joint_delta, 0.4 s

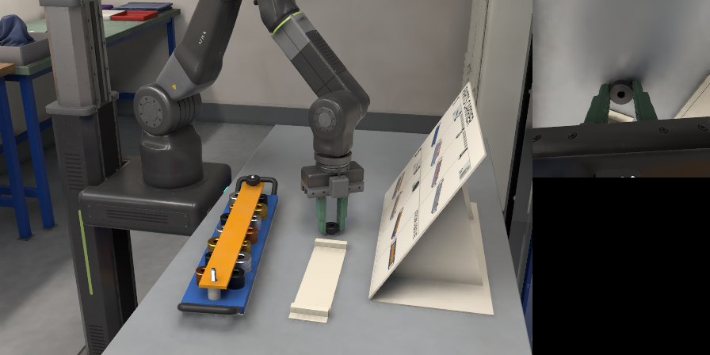R joints 19 41 95 0 44 42, 474 -211 18, 0 0 -100, 88 48 0, 28. Torso joints 416. Base. Camera 629 -1321 584, -23 89 -38, 97 24 -1

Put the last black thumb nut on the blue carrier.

R504430472499600482472
